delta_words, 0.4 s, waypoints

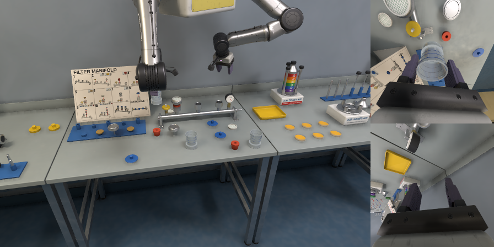R 210 452 1293, 23 91 35, -83 0 55, 53. L -153 506 1145, 0 100 0, -18 -1 -98, 56. Base. Camera 732, -1 52 85, 100 1 0

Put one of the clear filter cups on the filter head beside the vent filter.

R right 0 tipaway 0 L right 68 up 8 away 48 tipaway 0 close 10 B500500500
